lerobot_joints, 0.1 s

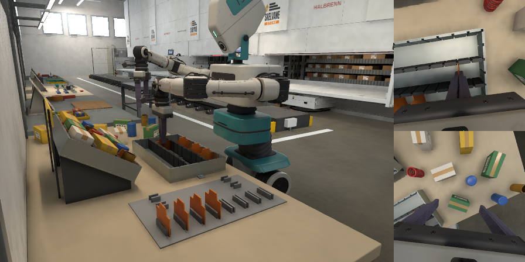R joints 118 68 -99 104 -76 105 -114, 413 -367 1037, 0 0 -100, -50 -87 0, 128. L joints 92 -6 -92 82 92 -88 -85, 387 -113 895, 0 0 -100, 12 -99 0, 2. Torso joints 331. Base. Camera 747 1058 1259, -40 -88 -25, -91 41 1
{"right_j1.pos": 118.4, "right_j2.pos": 68.4, "right_j3.pos": -98.8, "right_j4.pos": 103.6, "right_j5.pos": -75.7, "right_j6.pos": 104.7, "right_j7.pos": -114.0, "right_grip.pos": 100, "left_j1.pos": 91.9, "left_j2.pos": -6.4, "left_j3.pos": -92.3, "left_j4.pos": 81.7, "left_j5.pos": 92.0, "left_j6.pos": -87.6, "left_j7.pos": -85.1, "left_grip.pos": 2, "t1.pos": 330.8, "forward.pos": 0.0, "left.pos": 0.0, "turn_left.pos": 0.0}

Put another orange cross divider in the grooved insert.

{"right_j1.pos": 118.4, "right_j2.pos": 68.4, "right_j3.pos": -98.8, "right_j4.pos": 103.6, "right_j5.pos": -75.7, "right_j6.pos": 104.7, "right_j7.pos": -114.0, "right_grip.pos": 100, "left_j1.pos": 91.9, "left_j2.pos": -6.4, "left_j3.pos": -92.3, "left_j4.pos": 81.7, "left_j5.pos": 92.0, "left_j6.pos": -87.6, "left_j7.pos": -85.1, "left_grip.pos": 19, "t1.pos": 330.8, "forward.pos": -0.1, "left.pos": 0.0, "turn_left.pos": 0.0}
